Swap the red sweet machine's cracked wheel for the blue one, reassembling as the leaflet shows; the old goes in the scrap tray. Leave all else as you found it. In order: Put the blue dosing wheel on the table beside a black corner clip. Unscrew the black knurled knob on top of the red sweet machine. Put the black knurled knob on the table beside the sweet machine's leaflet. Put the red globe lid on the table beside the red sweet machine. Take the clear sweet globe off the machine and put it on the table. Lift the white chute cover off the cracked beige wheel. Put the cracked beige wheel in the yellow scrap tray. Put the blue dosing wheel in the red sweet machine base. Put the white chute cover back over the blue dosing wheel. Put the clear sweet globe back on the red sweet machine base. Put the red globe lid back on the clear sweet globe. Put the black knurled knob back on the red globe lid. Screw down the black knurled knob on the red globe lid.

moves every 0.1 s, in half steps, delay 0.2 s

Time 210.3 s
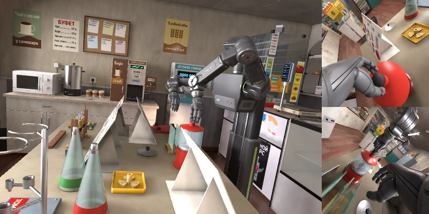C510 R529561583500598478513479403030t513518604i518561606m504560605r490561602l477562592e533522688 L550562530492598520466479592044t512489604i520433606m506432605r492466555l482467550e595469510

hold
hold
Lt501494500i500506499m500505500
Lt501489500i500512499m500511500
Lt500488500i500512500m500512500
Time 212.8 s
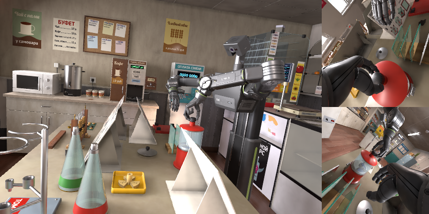C510 R529561583500598478513479403030t513518604i518561606m504560605r490561602l477562592e533522688 L549562531518598488584478450027t512482604i520442605m505442605r491465548l482465543e618494481

L508500503502632499500e461530507
L509500500502632499500
L509500500502628499500e449514518
L509500500502618499500e447504523
L509500500502600499500e454490524
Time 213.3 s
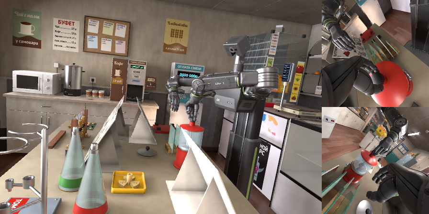C510 R529561583500598478513479403030t513518604i518561606m504560605r490561602l477562592e533522688 L550562531501598479504479402027t512482604i520442605m505441605r492465547l482465543e611500482

L506500499500566500500e465486521
hold
hold
hold
hold
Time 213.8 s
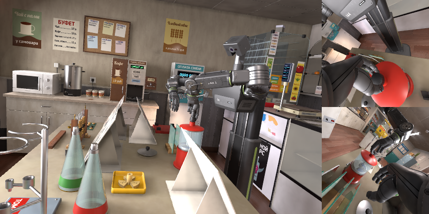C510 R529561583500598478513479403030t513518604i518561606m504560605r490561602l477562592e534522688 L550562531491598481459479411027t511482605i520443605m505442605r492465547l482465543e605498485

Lt502486497i499506499m500506499
L504498500498496501500t501495499i500502499m500502499e497492504
L503498501500482500500t500501500i500499500m500499500e504488500
L503500501500462500500t500501500i500499500
L500500500500430500500t500501500i500498500m500498500
L497500499498398501500t501501500i500497500m500497500e540484486
